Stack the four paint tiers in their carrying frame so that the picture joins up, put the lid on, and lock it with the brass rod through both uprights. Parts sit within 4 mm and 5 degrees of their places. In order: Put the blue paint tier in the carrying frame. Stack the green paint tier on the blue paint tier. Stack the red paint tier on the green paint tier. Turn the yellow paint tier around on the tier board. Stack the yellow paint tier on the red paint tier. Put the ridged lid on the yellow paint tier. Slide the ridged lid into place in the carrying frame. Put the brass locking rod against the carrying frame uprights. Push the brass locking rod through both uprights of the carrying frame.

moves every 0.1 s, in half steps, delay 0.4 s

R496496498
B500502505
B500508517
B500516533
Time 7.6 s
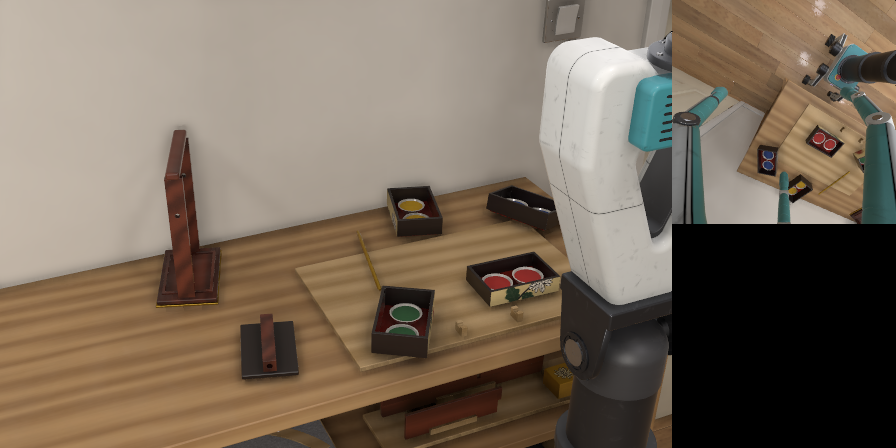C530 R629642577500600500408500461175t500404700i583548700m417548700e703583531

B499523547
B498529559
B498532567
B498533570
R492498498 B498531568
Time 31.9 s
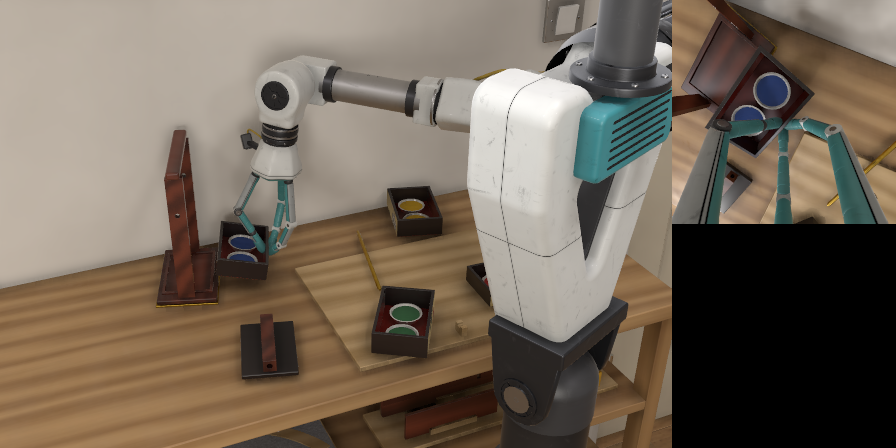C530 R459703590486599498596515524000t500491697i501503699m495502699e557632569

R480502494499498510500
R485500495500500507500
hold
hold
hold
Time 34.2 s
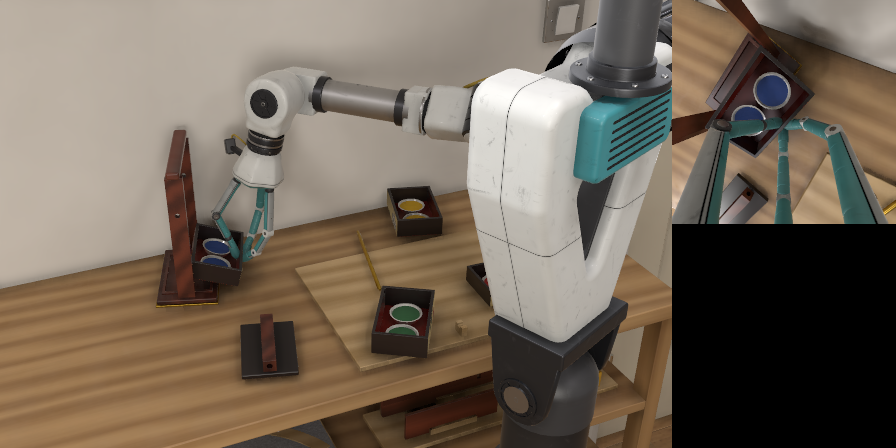C530 R448705589476597497594524524000t500491697i501503699m495502699e552633566

R485496495
R483496496
R483496496
R483496496
R485496495
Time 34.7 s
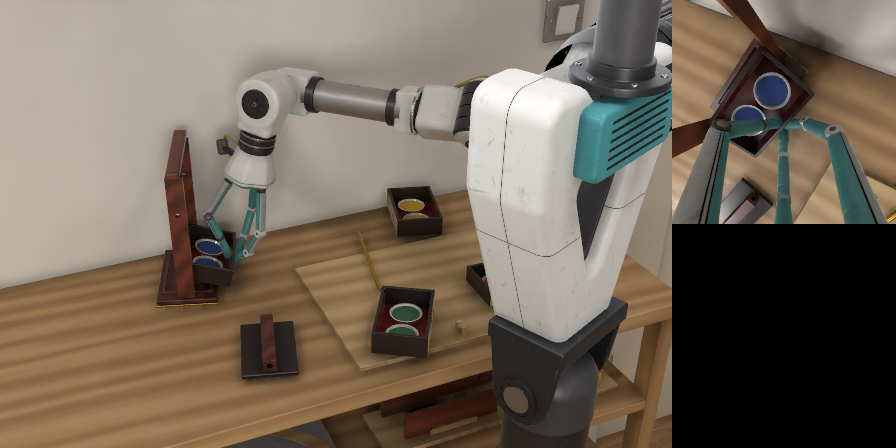C530 R445705588476597497594524524000t500491697i501503699m495502699e548632565

R485496495
R485496495
R485496495
R483494496
R485494498
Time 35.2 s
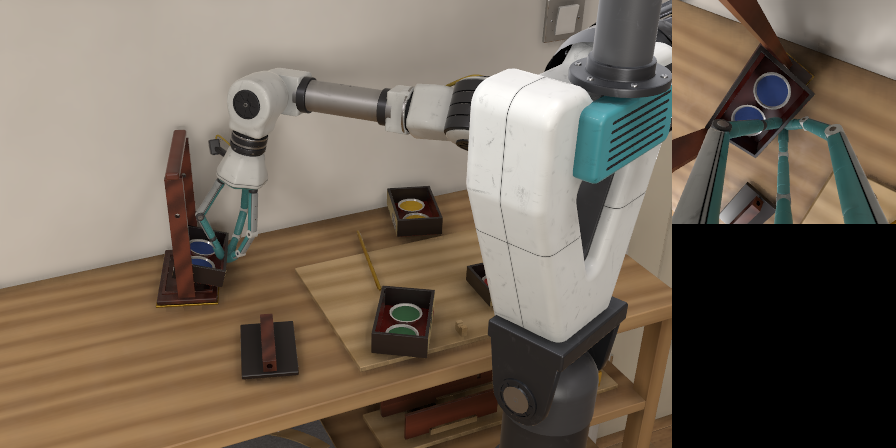C530 R442705588476597497594524524000t500491697i501503699m495502699e545631564

R485494498
R486496497
R490496495
hold
hold
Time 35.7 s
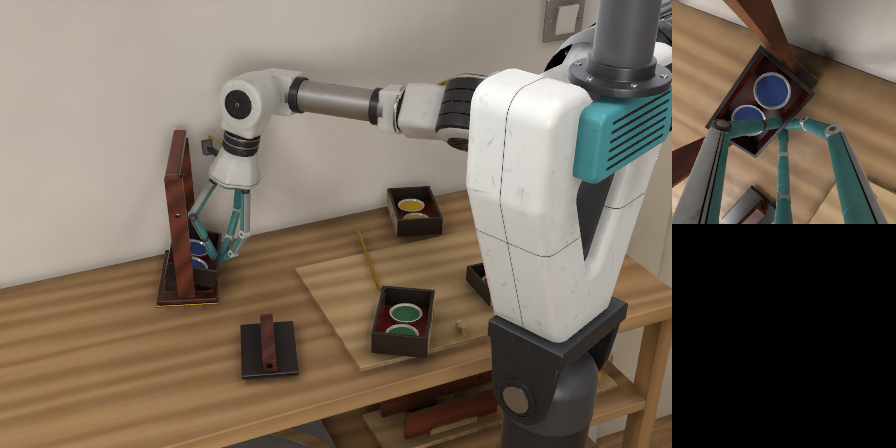C530 R439705588477597497594524524000t500491697i501503699m495502699e541630563

R501496497
hold
hold
R501498497
R501500497
R501502497
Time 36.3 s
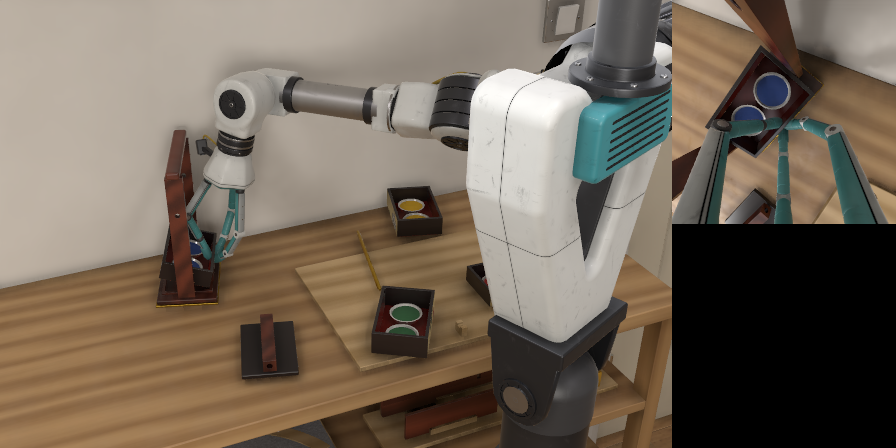C530 R437705588476597497594524524000t500491697i501503699m495502699e539630562

R501504494
R501504494
R501504497
R501504497
R501504497
R501504497
R501496497
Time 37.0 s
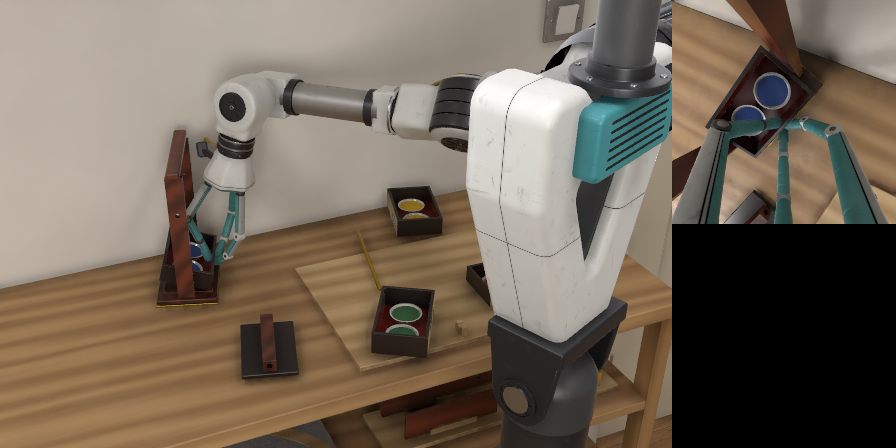C530 R437706588476597497594524524000t500491697i501503699m495502699e539630562

hold
hold
hold
hold
hold
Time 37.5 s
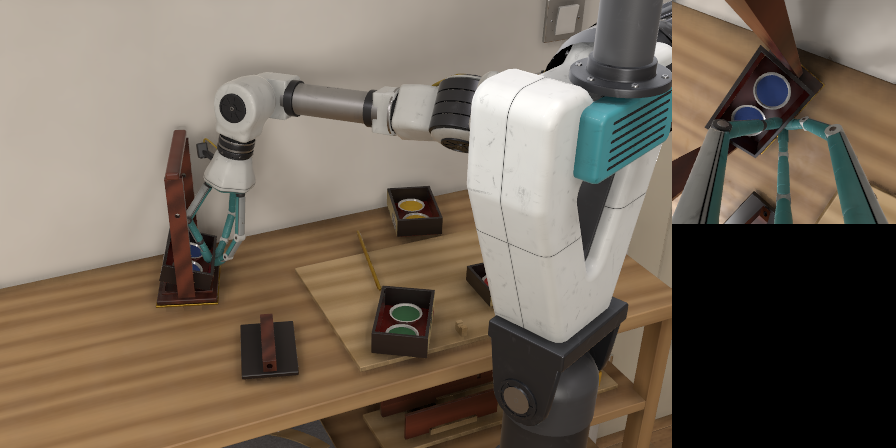C530 R437707588476597497594524524000t500491697i501503699m495502699e539630562

hold
Rt500531486i459474471m543476472
Rt500526489i464477476m538479477
Rt500523490i467479479m534481479
Rt500521492i470480482m532483482
Rt500520493i472482483m530484484
Rt500518493i473483484m528485485
Rt500518493i474483485m527486486
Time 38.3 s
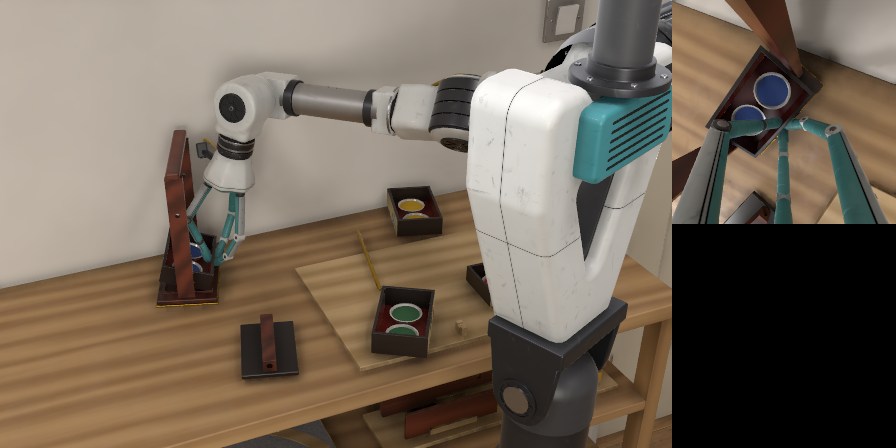C530 R437707588476597497594524524000t500491697i501503699m495502699e539630562

Rt500518493i475484486
Ri476484486m526487486
Rt500517494m526487487
Ri476485487m525487487
Rt500515495i479486489m523489489
Rt500513496i482488491m520491491
Rt500511496i484489492m517492492
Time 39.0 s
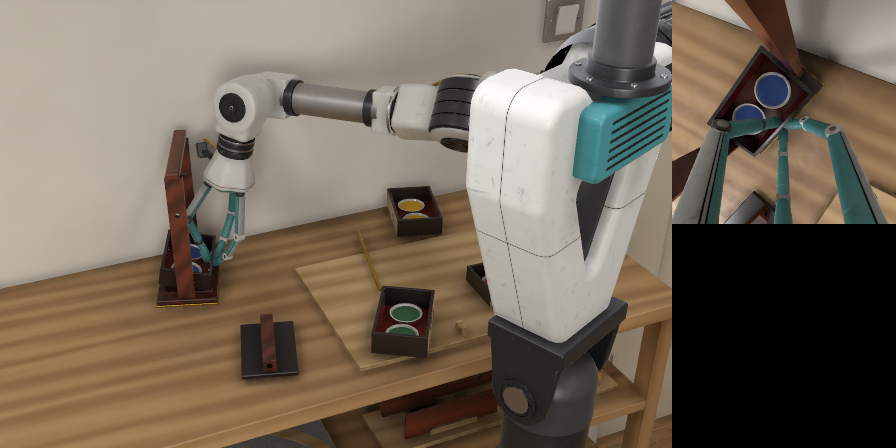C530 R437706588476597497594524524000t500490698i502503699m495501699e539630562

Rt500510497i486490493m516493493
Rt500509497i487491494m514494494
Rt500509497i488492494
Rt500508497m513495494
Ri489493495m513495495
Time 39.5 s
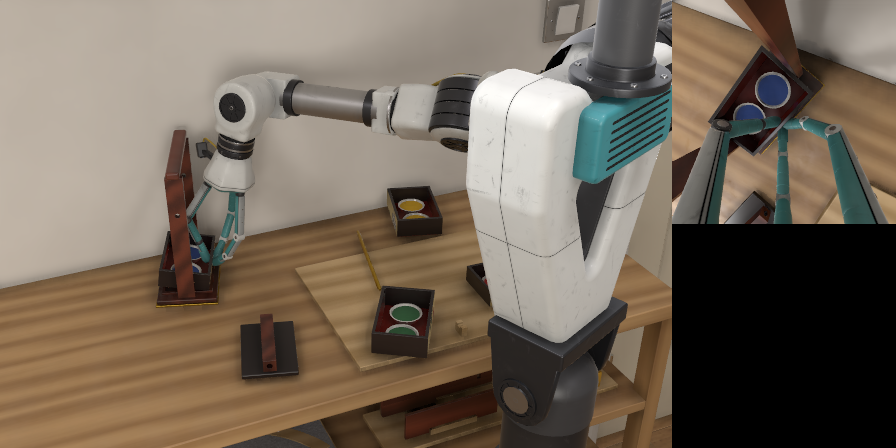C530 R436706588476597497594524524000t500489699i502502699m495501699e539630562

Rm512496495
hold
Ri490493495
hold
Rt500508498
